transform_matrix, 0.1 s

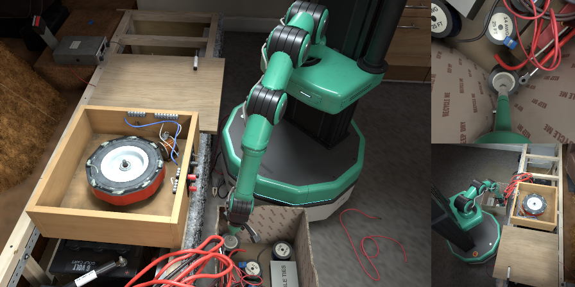R 435 122 86, 1 -12 -99, 100 5 1, 0. Camera 886 576 1277, -44 -52 -73, -76 65 0
matrix: -0.048 0.999 0.012 0.435 0.991 0.049 -0.123 0.122 -0.124 0.006 -0.992 0.086; gripper: 0.000

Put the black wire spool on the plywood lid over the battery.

matrix: -0.048 0.999 0.011 0.435 0.991 0.049 -0.125 0.122 -0.125 0.005 -0.992 0.098
